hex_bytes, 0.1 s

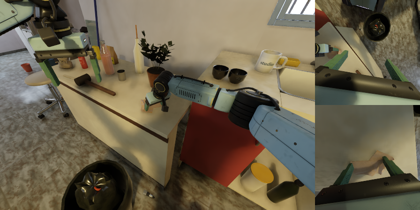R -17 445 528, -21 91 37, -86 0 -50, 86. L -242 188 347, 0 100 0, -98 0 -20, 110. Camera 1221, 0 64 77, 100 0 0

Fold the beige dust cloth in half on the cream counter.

7FF7F980180080080037D800800800800800800000
